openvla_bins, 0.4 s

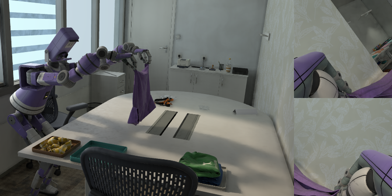R -80 -189 1860, 56 78 29, 82 -58 -4, 0, tips 14 43 125, 23 51 126, 4 46 125, -13 47 122. L -1 -252 2103, 41 89 -19, -62 43 66, 0, tips 13 -40 125, 23 -50 126, 4 -53 126, -13 -47 122. Base. Camera 782, 6 -96 -26

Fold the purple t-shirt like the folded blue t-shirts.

128 128 128 128 128 128 0 128 128 128 128 128 128 128 128 128 128 128 128 128 128 128 128 128 128 0 128 128 128 128 128 128 128 128 128 128 128 128 126 128 128
